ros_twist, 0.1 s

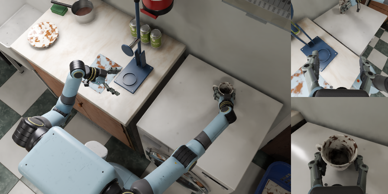R 802 -272 46, 74 37 -57, 45 -89 0, 72. L 470 171 208, 45 -55 -70, -78 -63 -1, 104. Camera 66 -386 1432, 31 30 -90, 58 -81 -7

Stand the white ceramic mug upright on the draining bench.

right_twist: {linear: {x: 0.000, y: 0.000, z: 0.000}, angular: {x: 0.00, y: 0.00, z: 0.00}}
right_gripper: {position: 0.062}
left_twist: {linear: {x: 0.000, y: 0.000, z: 0.000}, angular: {x: 0.00, y: 0.00, z: 0.00}}
left_gripper: {position: 0.104}
